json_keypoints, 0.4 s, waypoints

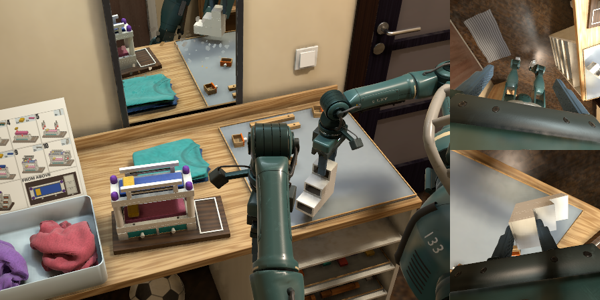R 343 -422 154, -1 -1 -100, 35 94 -1, 40. L 406 95 435, 0 0 -100, 0 -100 0, 110. Base. Camera 284 755 1205, 22 -73 -65, -96 -27 -1
{"right": {"points": [343.8, -421.2, 274.1, 332.8, -449.8, 154.3, 353.7, -394.0, 153.9]}, "left": {"points": [406.2, 95.1, 554.7, 406.3, 30.1, 434.7, 406.2, 160.1, 434.7]}, "base": [0.0, 0.0, 0.000]}

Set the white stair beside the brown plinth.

{"right": {"points": [347.3, -417.3, 274.5, 339.8, -439.9, 154.4, 355.8, -394.7, 154.5]}, "left": {"points": [405.8, 95.3, 554.6, 405.9, 30.3, 434.7, 405.7, 160.3, 434.6]}, "base": [0.2, -0.1, 0.000]}
